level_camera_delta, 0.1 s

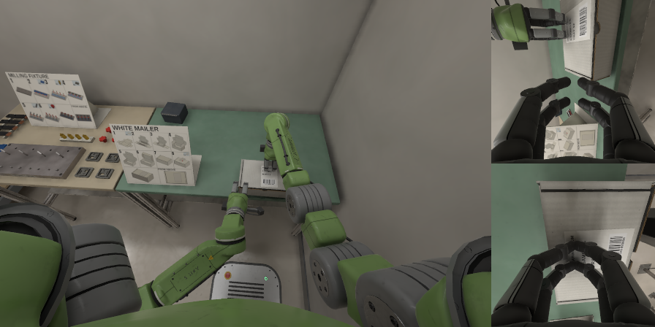R 113 716 463, 0 100 -8, -8 -8 -99, 0, tips 19 -2 145, 18 7 146, -18 7 146, -18 -3 145. L -19 647 312, 8 53 84, -11 85 -52, 9, tips 19 14 146, 18 -12 146, -18 -12 146, -18 16 144. Base. Head 4 56. Camera 1673, 0 83 56, 100 0 0

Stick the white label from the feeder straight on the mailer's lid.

R499507492503500500500t500524485i500464475m500465476r500534475 L500499497500500500499t500500500i500500500m500500500r500500500 B500500500 E500500
